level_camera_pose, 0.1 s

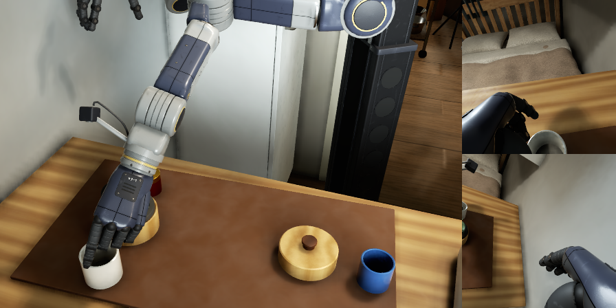R -248 366 985, 0 100 -7, -74 -5 -67, 96, tips 15 -12 123, 21 106 124, 4 106 125, -13 107 122, -28 104 102. L -221 576 546, -44 90 2, 4 0 100, 56, tips 15 2 124, 15 -95 126, 6 -44 75, -10 -40 66, -21 -39 59. Camera 676, 0 59 81, 100 0 0
R438592496500600493426495433096t500500500i500500500m500500500r500500500l500500500 L445644386456590502504500600056t500500500i500500500m500500500r500500500l500500500

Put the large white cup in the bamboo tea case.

L445645387457590502504500600056t500501501l501500500
